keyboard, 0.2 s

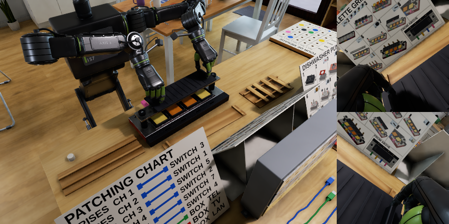R -74 609 683, 0 100 0, 59 0 -81, 22, tips 15 21 124, 15 70 125, 6 45 63, -10 43 56, -22 42 51. L 121 610 831, 0 100 0, -60 0 80, 21, tips 15 -22 124, 15 -72 125, 6 -45 63, -10 -43 56, -22 -41 51. Base. Camera 767, -3 71 70, 100 5 0

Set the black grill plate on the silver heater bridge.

R> f2 x15 L> f2 s1 x15
